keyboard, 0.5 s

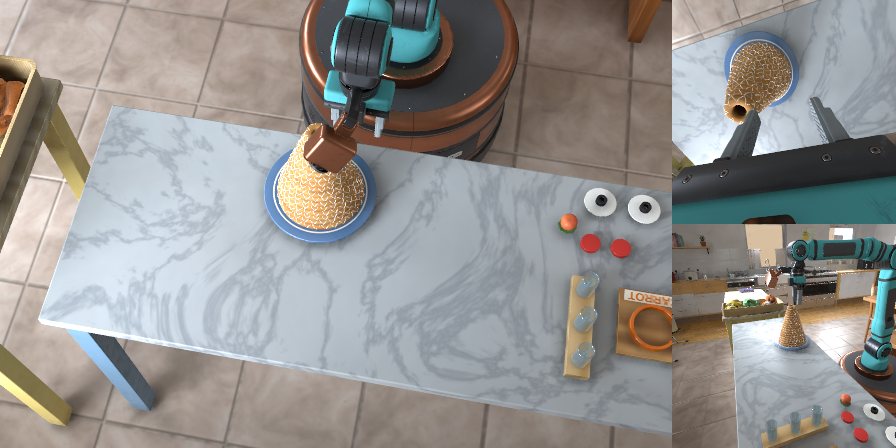R 31 1335 832, -1 100 0, 98 1 -22, 63. Camera 1620, -1 90 43, 100 1 0

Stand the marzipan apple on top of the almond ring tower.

> d107 f4 s16 e10
